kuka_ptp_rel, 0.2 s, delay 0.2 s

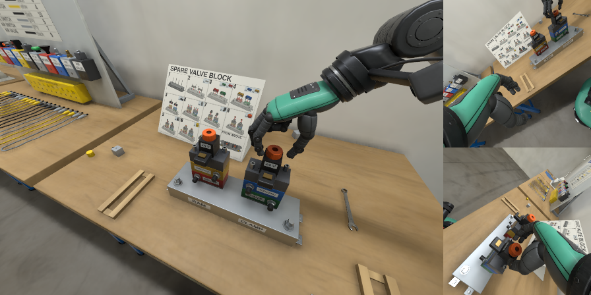R joints 109 73 -73 125 114 -72 -14, 405 -151 223, 1 -1 -100, 35 94 0, 45, tips 14 17 124, 24 76 125, 6 78 125, -10 39 62, -22 40 56. L joints 99 124 -40 134 134 -84 -8, 269 329 303, -1 0 -100, -86 50 1, 55, tips 15 -12 124, 24 -81 125, 6 -82 126, -9 -40 66, -22 -39 59. Torso joints 176. Base. Camera 184 -11 428, 76 -10 -65, -11 -99 2

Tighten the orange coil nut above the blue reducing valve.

R: PTP_REL {A1 -2.29, A2 -8.29, A3 1.20, A4 -8.72, A5 4.87, A6 -12.52, A7 -19.39}
R: GRIP(37.4)
R: SET_thumb({thumb_x 0.4, thumb_y 7.0, thumb_z -0.5})
R: SET_index({index_x -0.5, index_y -1.8, index_z 0.0})
R: SET_middle({middle_x 0.0, middle_y -2.7, middle_z -0.5})
R: SET_ring({ring_x 0.0, ring_y 0.7, ring_z 0.2})
R: SET_little({little_x 0.5, little_y -0.6, little_z 1.0})
L: PTP_REL {A1 0.05, A2 0.17, A3 -0.38, A4 0.26, A5 -0.12, A6 0.23, A7 -0.11}
SET_torso({t1 1.5})
